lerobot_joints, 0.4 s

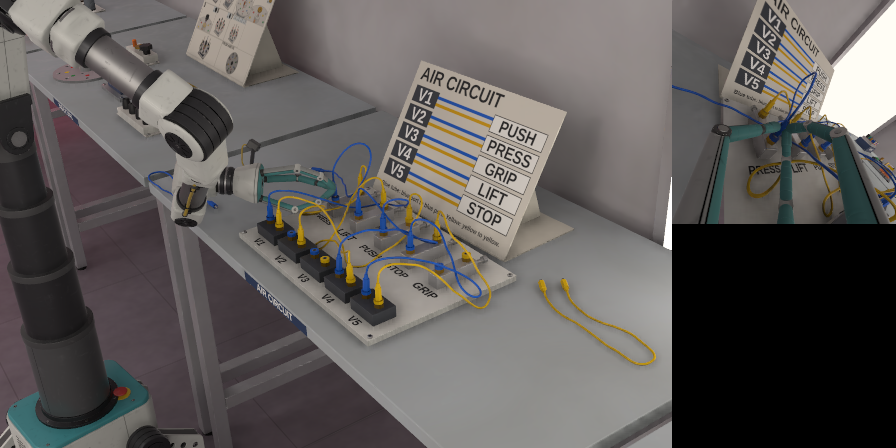R joints 36 54 -106 100 -31 -104 -140, 487 -434 68, 73 -67 -14, -65 -74 15, 4, tips 0 -12 198, 7 6 197, 0 5 197. Torso joints 518. Base. Camera -545 -1766 902, 54 69 -48, 76 -64 -7
{"j1.pos": 36.4, "j2.pos": 54.2, "j3.pos": -105.9, "j4.pos": 99.9, "j5.pos": -31.0, "j6.pos": -103.7, "j7.pos": -139.7, "grip.pos": 2, "thumb_x.pos": 0.0, "thumb_y.pos": -12.4, "thumb_z.pos": 197.6, "index_x.pos": 6.5, "index_y.pos": 5.5, "index_z.pos": 197.2, "middle_x.pos": -0.3, "middle_y.pos": 4.7, "middle_z.pos": 196.7, "t1.pos": 517.5, "forward.pos": 0.0, "left.pos": 0.0, "turn_left.pos": 0.0}

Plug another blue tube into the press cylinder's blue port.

{"j1.pos": 36.1, "j2.pos": 53.9, "j3.pos": -106.0, "j4.pos": 98.9, "j5.pos": -30.3, "j6.pos": -102.8, "j7.pos": -139.5, "grip.pos": 19, "thumb_x.pos": 0.0, "thumb_y.pos": 13.5, "thumb_z.pos": 187.5, "index_x.pos": -22.7, "index_y.pos": -12.6, "index_z.pos": 181.1, "middle_x.pos": 25.0, "middle_y.pos": -14.5, "middle_z.pos": 180.7, "t1.pos": 517.2, "forward.pos": 0.0, "left.pos": 0.0, "turn_left.pos": 0.0}
